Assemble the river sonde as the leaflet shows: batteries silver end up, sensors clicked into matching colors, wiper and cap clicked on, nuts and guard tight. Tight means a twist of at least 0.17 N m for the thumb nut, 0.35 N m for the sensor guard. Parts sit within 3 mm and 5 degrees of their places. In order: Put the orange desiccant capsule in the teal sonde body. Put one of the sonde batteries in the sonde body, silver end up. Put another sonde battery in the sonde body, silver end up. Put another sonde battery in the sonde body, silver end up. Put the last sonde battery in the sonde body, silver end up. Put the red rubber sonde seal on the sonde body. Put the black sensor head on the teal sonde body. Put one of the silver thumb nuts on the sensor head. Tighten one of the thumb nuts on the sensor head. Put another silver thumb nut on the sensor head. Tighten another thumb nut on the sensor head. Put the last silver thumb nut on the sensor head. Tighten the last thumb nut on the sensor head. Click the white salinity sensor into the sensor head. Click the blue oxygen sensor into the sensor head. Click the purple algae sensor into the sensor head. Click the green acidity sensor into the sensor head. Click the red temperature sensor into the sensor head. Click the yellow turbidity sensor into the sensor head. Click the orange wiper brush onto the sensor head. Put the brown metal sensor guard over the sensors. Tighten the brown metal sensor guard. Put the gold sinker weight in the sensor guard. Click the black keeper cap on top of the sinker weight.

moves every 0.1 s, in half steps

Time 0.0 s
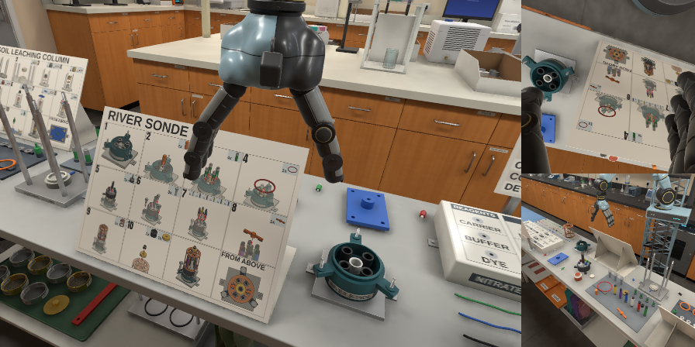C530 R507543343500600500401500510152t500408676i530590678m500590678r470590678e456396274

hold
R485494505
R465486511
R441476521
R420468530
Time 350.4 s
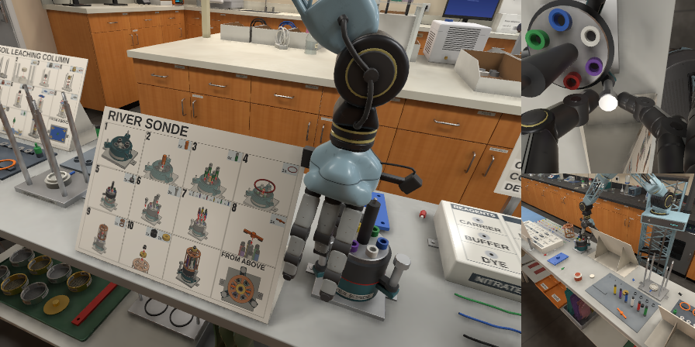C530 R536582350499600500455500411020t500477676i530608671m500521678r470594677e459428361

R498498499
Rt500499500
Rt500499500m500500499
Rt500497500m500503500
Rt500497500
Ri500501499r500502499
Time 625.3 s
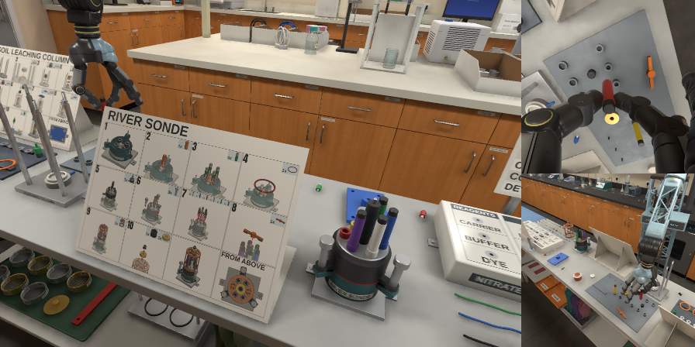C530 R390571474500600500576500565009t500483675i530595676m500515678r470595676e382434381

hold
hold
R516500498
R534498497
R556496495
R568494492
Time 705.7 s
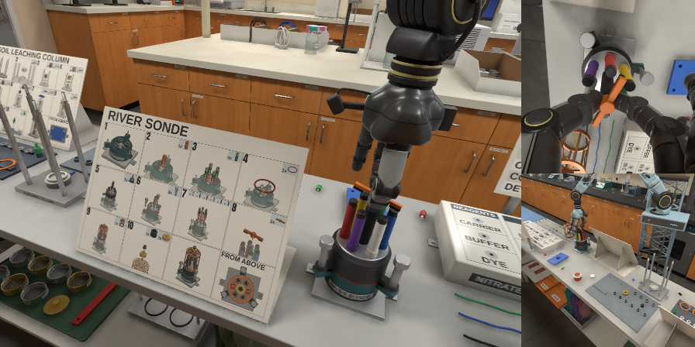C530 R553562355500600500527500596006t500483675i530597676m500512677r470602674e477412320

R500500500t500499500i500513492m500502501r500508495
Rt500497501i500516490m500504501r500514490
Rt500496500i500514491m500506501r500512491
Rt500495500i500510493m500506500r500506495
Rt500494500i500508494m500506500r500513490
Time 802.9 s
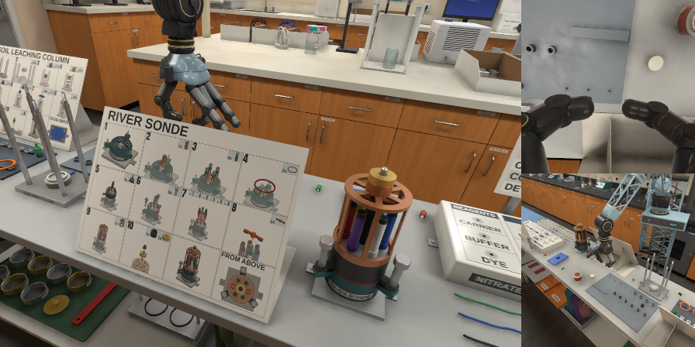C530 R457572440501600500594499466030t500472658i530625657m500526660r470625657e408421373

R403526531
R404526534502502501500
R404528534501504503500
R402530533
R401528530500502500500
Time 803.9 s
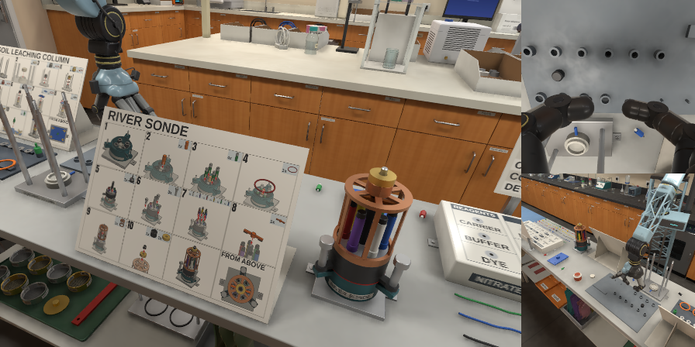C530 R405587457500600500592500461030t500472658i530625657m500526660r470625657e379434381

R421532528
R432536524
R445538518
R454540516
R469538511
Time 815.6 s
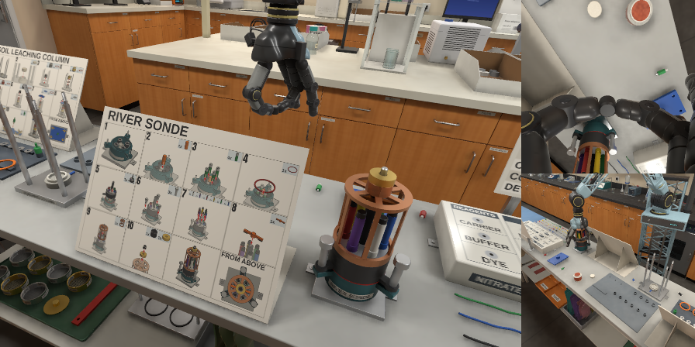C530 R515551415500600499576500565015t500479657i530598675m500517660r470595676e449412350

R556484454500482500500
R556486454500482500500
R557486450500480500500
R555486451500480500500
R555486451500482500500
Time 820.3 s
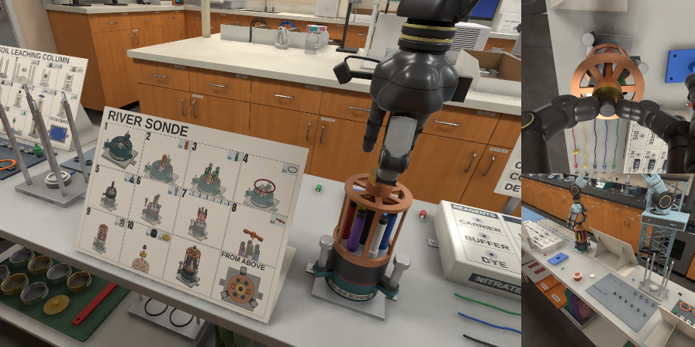C530 R554552355500600500536500593015t500479657i530598675m500517660r470595676e472408319

Rt500503499i500499500m500493497
R500500500t500501500m500498499
Rt500499500i500501500m500501500
Ri500501500
Rt500499500
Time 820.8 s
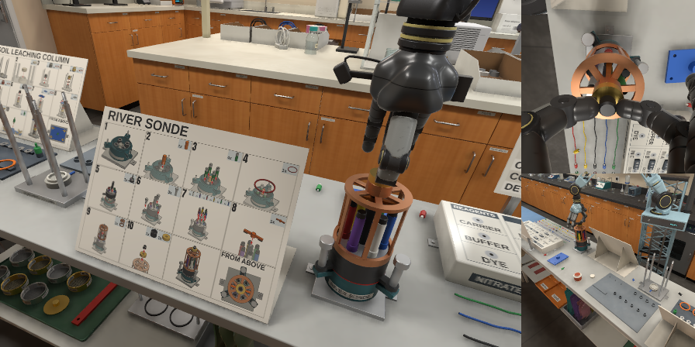C530 R554551355500600500536500593017t500478658i530599675m500519660r470595676e472408319

Rt500499500m500501500
Rt500497500m500503500
Rt500494500i500508495m500507500r500510495
Rt500495500i500514491m500505500r500519489
Rt500498500i500520487r500520488
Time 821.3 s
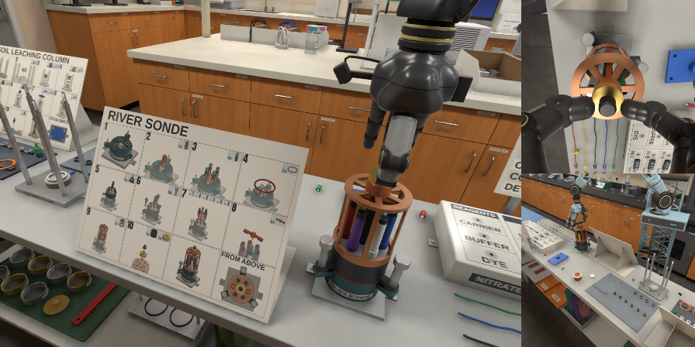C530 R554552355500600500536500593028t500473658i530608669m500524660r470608669e472408319

Ri500516489r500518488
R500494500i500511491
R500488500i500506495r500507494
R498482499i500504496
R498480499
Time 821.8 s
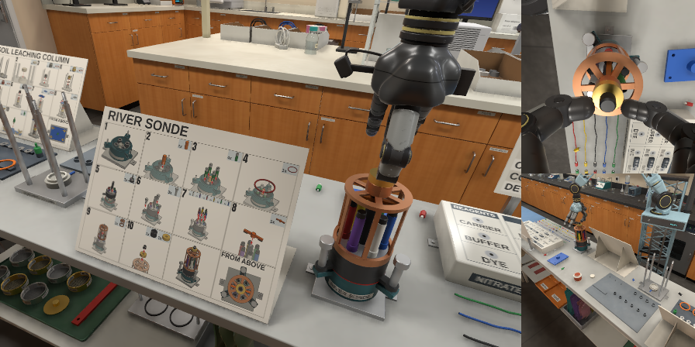C530 R554549355500600500536500593028t500473658i530622660m500524660r470623658e471407318

R498480495i500504496r500502498
R496482488r500501499
R491488479
R491496475
R492502482
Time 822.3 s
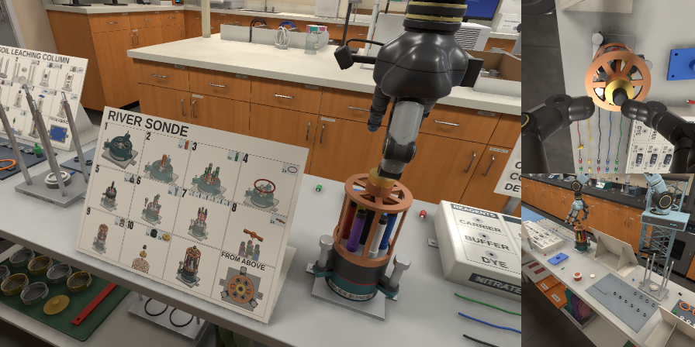C530 R552546351500600500536500593028t500473658i530621660m500525660r470624657e469404316

R497506492
hold
Ri500505496
hold
Ri500503497
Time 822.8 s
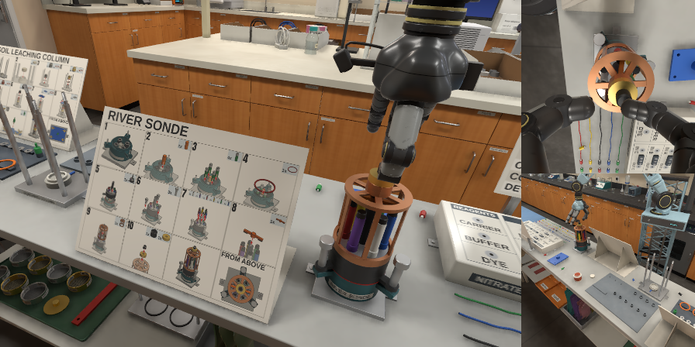C530 R552547350500600500536500593028t500473658i530625657m500525660r470624657e469404315

hold
R500502500
R500504500
R500506500
R500506500
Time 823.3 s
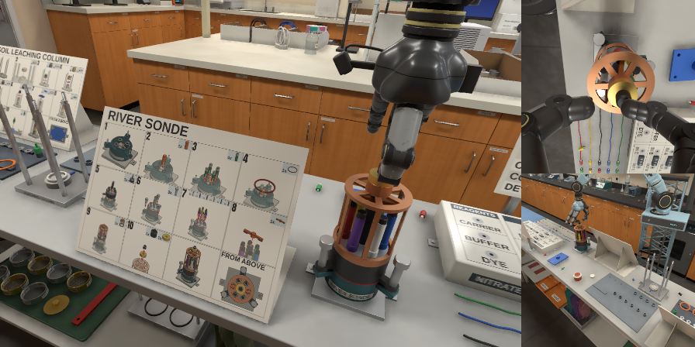C530 R552548351500600500536500593028t500473658i530625656m500524660r470624657e469405316

hold
R498506499
R498508499
R498508499
R499508497m500501502
R499510497
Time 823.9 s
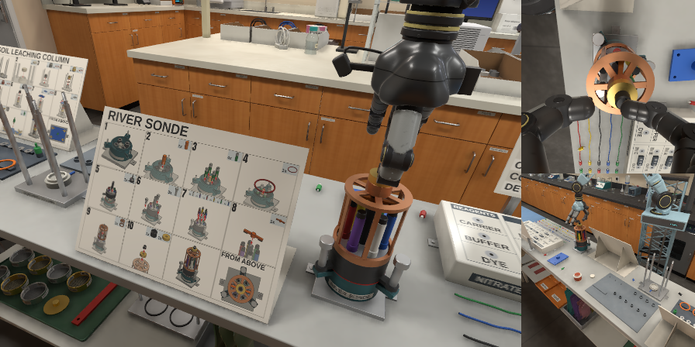C530 R552548351501600500536500593027t500473658i530625656m500524658r470624657e470405316

R499512497m500501503
R499514497m500502503
R499514497m500502504
R501500498
hold
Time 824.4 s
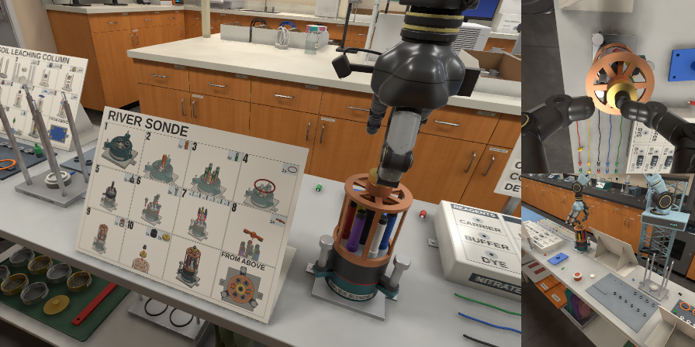C530 R552548351501600500536499593027t500473658i530625656m500524659r470624657e470405315

Rm500502504
R498504499m500503503
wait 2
R499502497
R498500499
R500496504
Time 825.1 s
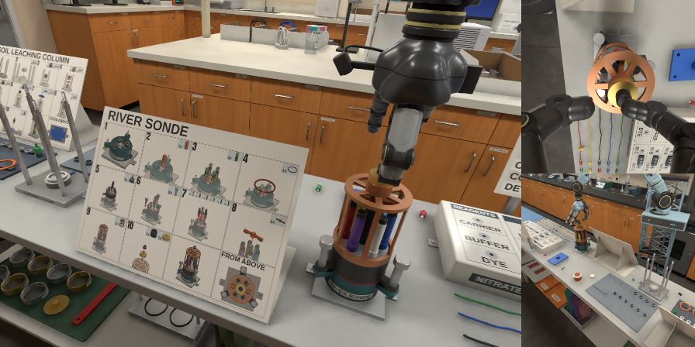C530 R552547350500600500536500593028t500473658i530625656m500525661r470624657e469405315

R502494510
R506496518
R508498523m500499498
R507506520
R505512513m500498498
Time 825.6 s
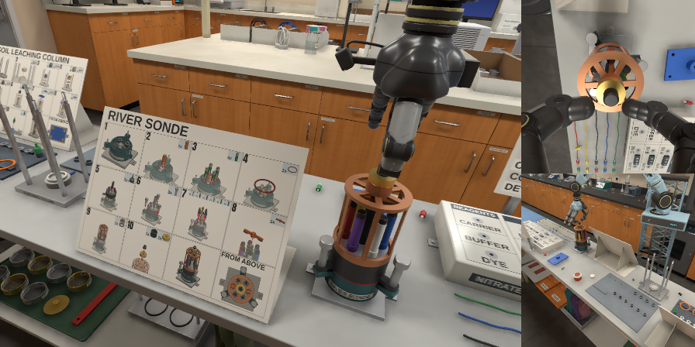C530 R554547355500600500536500593029t500473658i530625656m500525661r470624657e470406318

R503514503i500499501m500499499
R500514500
R498514499
R500516500
R500512500
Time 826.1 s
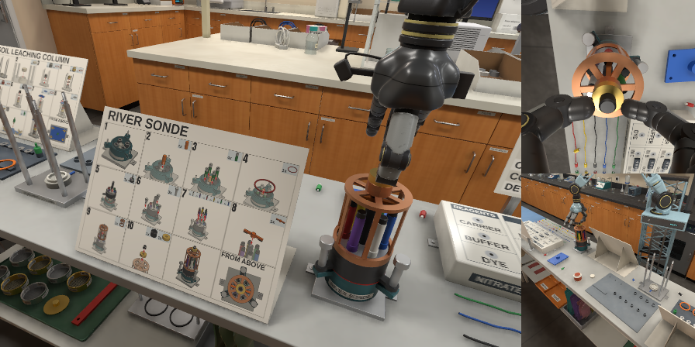C530 R554551355500600500536500593028t500473658i530624657m500525660r470624657e472408319

R500508500
hold
hold
R498500499t500501500m500499500
Rt500505500m500495500
R498498499
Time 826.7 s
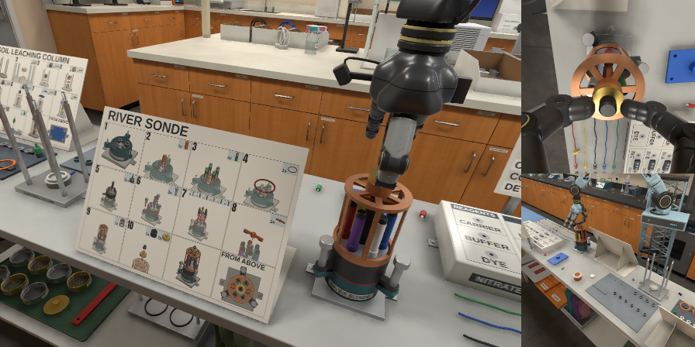C530 R554552355500600500536500593025t500474658i530624657m500523660r470624657e472408319

Rt500504500m500495500
Rt500503500m500495500
Rt500503500m500495500
Rt500503500m500501500
Rt500500499i500499501m500498498r500499501
Rt500500498i500494505m500496497r500495504
Ri500493506m500495498r500493506
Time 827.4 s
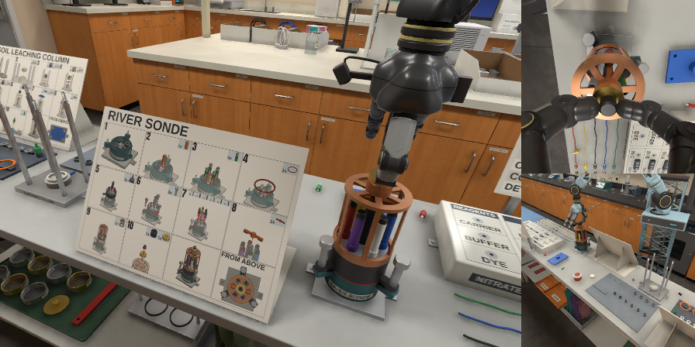C530 R554552355500600500536500593017t500478658i530623659m500519660r470623658e472408319

R500498500t500501499i500492506r500492506
Ri500492506r500492506
R498496499i500492506r500492505
Ri500492505r500494504
Ri500495503r500495504
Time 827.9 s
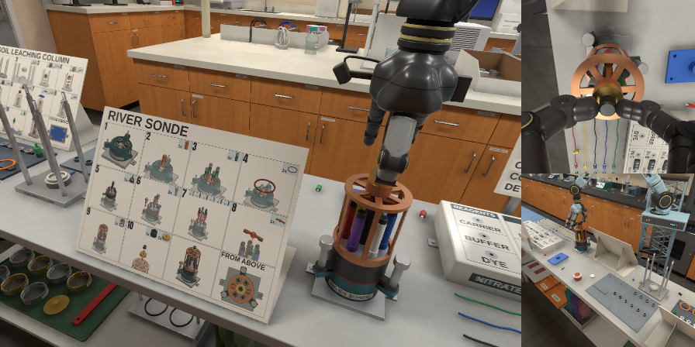C530 R554552355500600500536500593017t500478657i530610668m500518660r470611667e472408319

R500500500i500497502m500495498r500496503
Rt500502500i500498501r500496503
Rr500497502
Ri500498501
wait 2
Rt500501500m500497499
Rt500501500m500499500
Rt500499500m500501500
hold
Rt500498500m500501500
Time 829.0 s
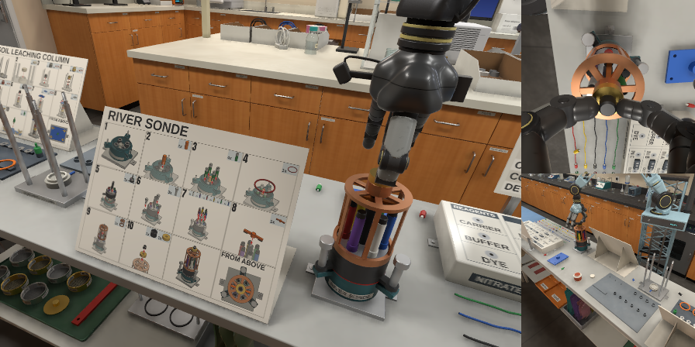C530 R554552355500600500536500593019t500477658i530605671m500519661r470606671e472408319

Rt500498500
Rt500495500m500504500
Rt500494500i500509494m500508499r500509494
Rt500496500i500514491m500506499r500513491
Ri500514490r500514490
Rt500499500i500510492m500501500r500510492
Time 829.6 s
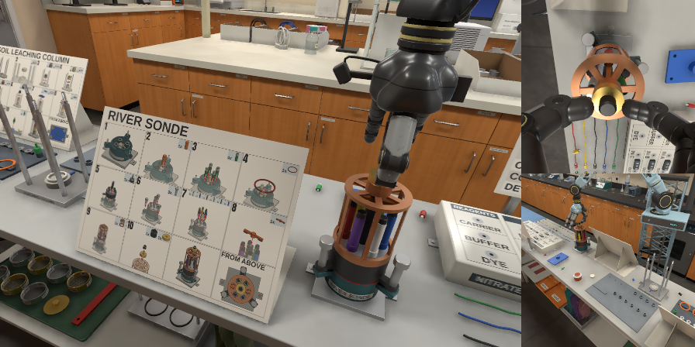C530 R554552355500600500536500593031t500472658i530619662m500526660r470618663e472408319

Rr500506495
Ri500503497r500504497
Ri500503497
hold
Ri500503497
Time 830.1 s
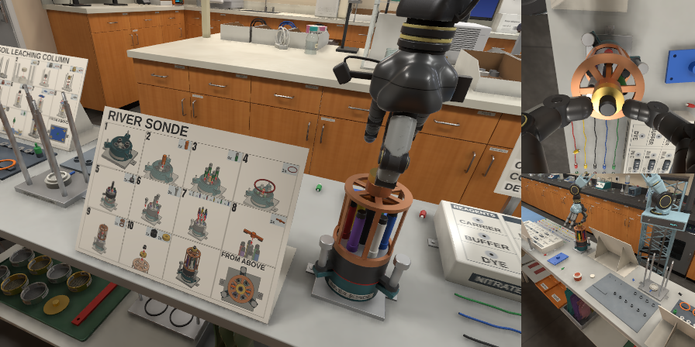C530 R554552355500600500536500593032t500471658i530617663m500526660r470623658e472408319

Ri500503497r500501499
R500494500t500498500m500503500
R500482500t500494500i500505496m500507500r500502498
R498466499t500491503i500506495m500510503
R498450499t500489508m500511508
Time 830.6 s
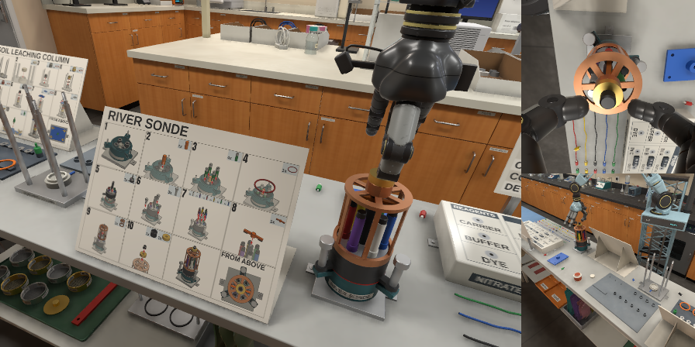C530 R554547355500600500536500593046t500465659i530618663m500534662r470623659e471406318

R500440500t500489512i500505496m500511512
R499438502t500488515i500505496m500506512
R497440507t500488511i500505496m500509510
R495440513t500489506i500504496m500511506
R490442520t500489502m500512503
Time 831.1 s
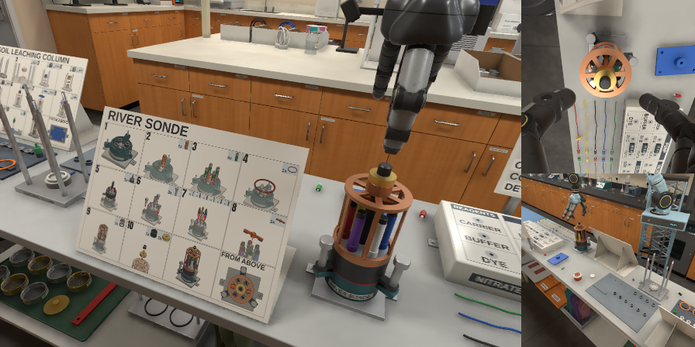C530 R553531357501600500536500593082t500446677i530622659m500551678r470623659e464401315

R487446525t500489500i500503497m500511501
R485450531t500489499i500503497m500511500
R485450535t500490499m500511499
R484448534t500489499m500512499
R484452534t500487500m500512500
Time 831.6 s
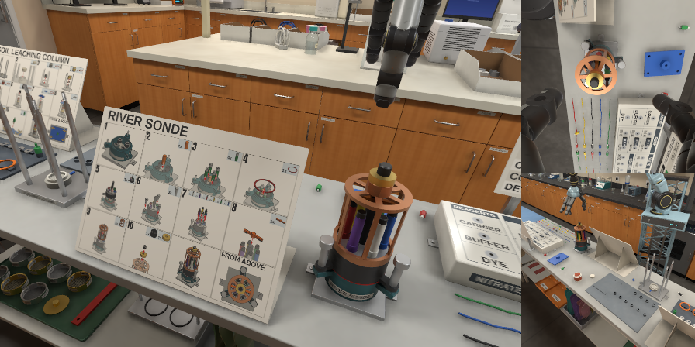C530 R549519364501600500536500593112t500431676i530621661m500567678r470623659e458397315

R485456531i500503497m500511500
R488466523t500488500m500511500
R493476517t500489500m500511500
Rt500489500i500503497m500511500
Rt500491500m500509500
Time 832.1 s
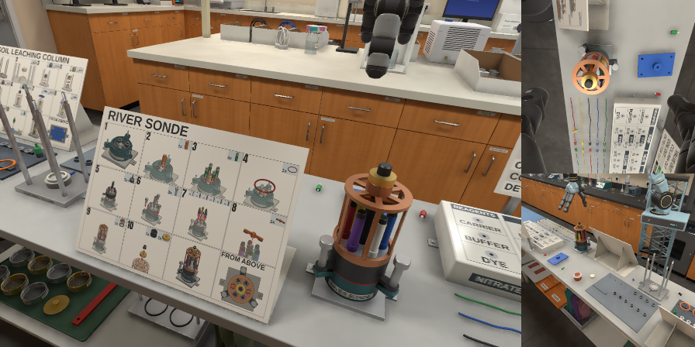C530 R547511370500600500536500593152t500412676i530619662m500588678r470623659e455396316

Ri500503497
Rt500496500i500503497m500501500
Ri500503497
hold
Ri500505496
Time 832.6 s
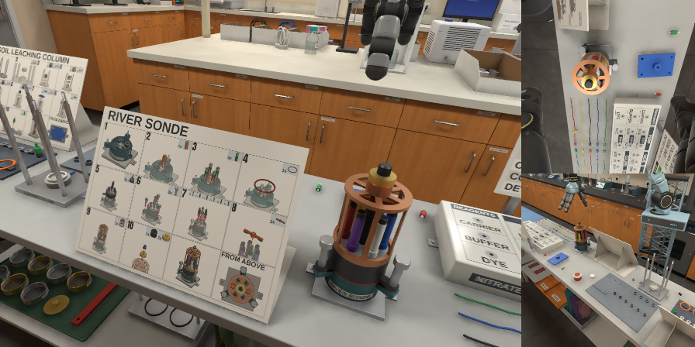C530 R547511370500600500536500593152t500407676i530616665m500590678r470623659e455396316

hold
Ri500506495
Ri500505496
Ri500504496
Ri500503497
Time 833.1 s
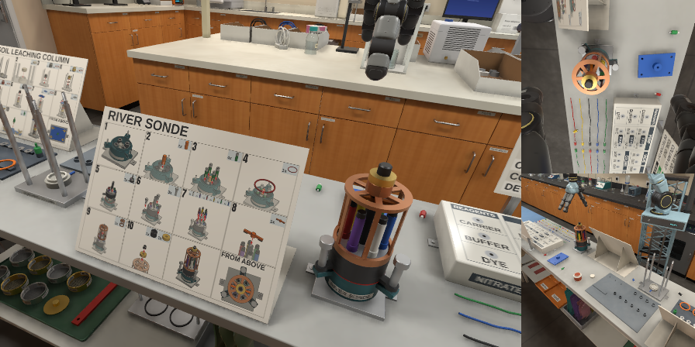C530 R547511370500600500536500593152t500407676i530622659m500590678r470623659e455396316

hold
hold
hold
hold
hold
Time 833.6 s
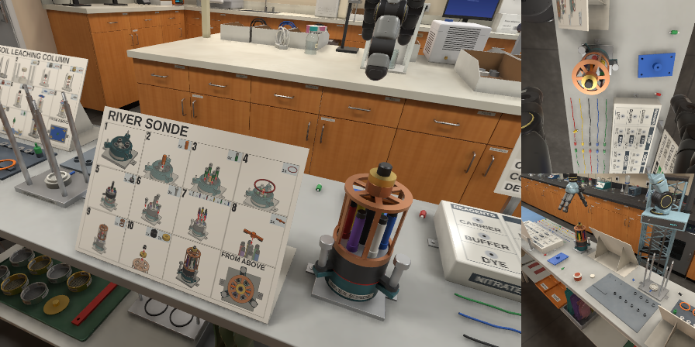C530 R547511370500600500536500593152t500407676i530624657m500590678r470623659e455396316

hold
hold
hold
hold
hold
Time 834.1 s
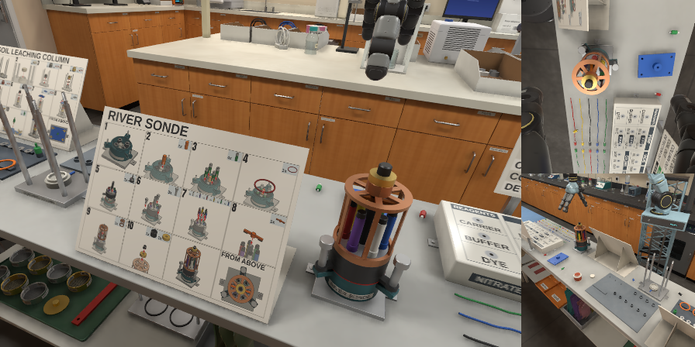C530 R547511370500600500536500593152t500407676i530624657m500590678r470623659e455396316

done
